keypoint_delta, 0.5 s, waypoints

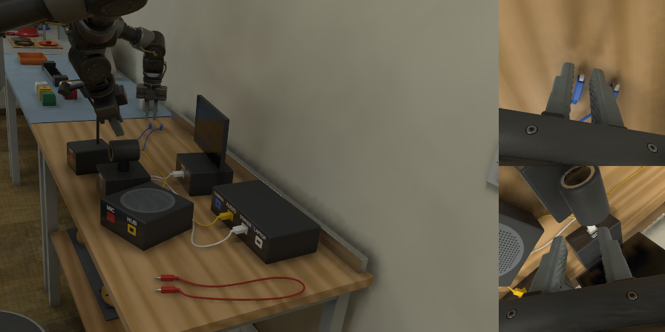R -277 411 1177, 18 83 53, -29 -47 83, 33. L -313 598 1853, 0 100 0, 100 0 8, 18. Base. Camera 635, 4 38 92, 99 -12 0

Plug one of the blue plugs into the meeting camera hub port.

R500500500 L501519502500500500500500500 B500500500
